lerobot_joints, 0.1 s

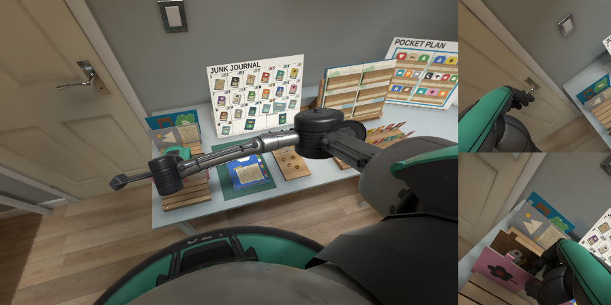R joints 61 15 -93 112 17 -95 95, 365 78 105, 7 0 -100, 100 1 7, 2, tips 15 35 124, 16 59 125, 6 43 74, -10 40 66, -21 39 60. L joints 104 70 -57 115 86 -102 43, 407 274 507, 0 0 -100, -100 0 0, 96, tips 15 12 123, 21 -106 124, 4 -106 125, -13 -107 122, -28 -104 102. Torso joints 357. Base. Head -14 54. Camera 83 -18 577, 54 -14 -83, -25 -97 1
{"right_j1.pos": 60.6, "right_j2.pos": 14.7, "right_j3.pos": -93.3, "right_j4.pos": 111.5, "right_j5.pos": 17.3, "right_j6.pos": -95.2, "right_j7.pos": 95.0, "right_grip.pos": 2, "right_thumb_x.pos": 14.6, "right_thumb_y.pos": 34.5, "right_thumb_z.pos": 123.9, "right_index_x.pos": 15.9, "right_index_y.pos": 59.5, "right_index_z.pos": 124.9, "right_middle_x.pos": 5.9, "right_middle_y.pos": 43.2, "right_middle_z.pos": 73.9, "right_ring_x.pos": -10.0, "right_ring_y.pos": 40.4, "right_ring_z.pos": 65.8, "right_little_x.pos": -21.4, "right_little_y.pos": 39.3, "right_little_z.pos": 59.6, "left_j1.pos": 103.9, "left_j2.pos": 69.6, "left_j3.pos": -57.4, "left_j4.pos": 115.4, "left_j5.pos": 86.3, "left_j6.pos": -101.9, "left_j7.pos": 42.9, "left_grip.pos": 100, "left_thumb_x.pos": 15.1, "left_thumb_y.pos": 12.0, "left_thumb_z.pos": 123.1, "left_index_x.pos": 21.1, "left_index_y.pos": -105.7, "left_index_z.pos": 124.2, "left_middle_x.pos": 4.0, "left_middle_y.pos": -106.2, "left_middle_z.pos": 125.3, "left_ring_x.pos": -12.5, "left_ring_y.pos": -106.9, "left_ring_z.pos": 121.5, "left_little_x.pos": -28.1, "left_little_y.pos": -104.4, "left_little_z.pos": 102.2, "t1.pos": 356.9, "forward.pos": 0.0, "left.pos": 0.0, "turn_left.pos": 0.0, "pan.pos": -14.2, "tilt.pos": 54.3}

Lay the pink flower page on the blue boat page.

{"right_j1.pos": 60.6, "right_j2.pos": 14.7, "right_j3.pos": -93.3, "right_j4.pos": 111.6, "right_j5.pos": 17.3, "right_j6.pos": -95.2, "right_j7.pos": 95.0, "right_grip.pos": 0, "right_thumb_x.pos": 15.1, "right_thumb_y.pos": 37.0, "right_thumb_z.pos": 124.9, "right_index_x.pos": 15.9, "right_index_y.pos": 57.5, "right_index_z.pos": 125.9, "right_middle_x.pos": 5.7, "right_middle_y.pos": 43.2, "right_middle_z.pos": 74.1, "right_ring_x.pos": -10.1, "right_ring_y.pos": 40.5, "right_ring_z.pos": 65.3, "right_little_x.pos": -21.3, "right_little_y.pos": 39.3, "right_little_z.pos": 59.7, "left_j1.pos": 103.9, "left_j2.pos": 69.7, "left_j3.pos": -57.4, "left_j4.pos": 115.4, "left_j5.pos": 86.3, "left_j6.pos": -101.9, "left_j7.pos": 42.9, "left_grip.pos": 100, "left_thumb_x.pos": 15.1, "left_thumb_y.pos": 12.0, "left_thumb_z.pos": 123.1, "left_index_x.pos": 21.1, "left_index_y.pos": -105.7, "left_index_z.pos": 124.2, "left_middle_x.pos": 4.0, "left_middle_y.pos": -106.2, "left_middle_z.pos": 125.3, "left_ring_x.pos": -12.5, "left_ring_y.pos": -106.9, "left_ring_z.pos": 121.5, "left_little_x.pos": -28.1, "left_little_y.pos": -104.4, "left_little_z.pos": 102.2, "t1.pos": 356.9, "forward.pos": -0.1, "left.pos": -0.1, "turn_left.pos": 0.0, "pan.pos": -14.2, "tilt.pos": 54.3}
